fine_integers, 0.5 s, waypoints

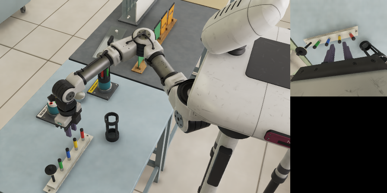R 682 92 147, 0 0 -100, -3 -100 0, 25. Base. Camera 152 759 1205, 23 -66 -72, -93 -37 5
68231,9151,14711,-31379,482,-6,2547,0,0,0

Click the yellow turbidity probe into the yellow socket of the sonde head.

67567,9018,8616,-31377,481,-7,2547,1,2,1
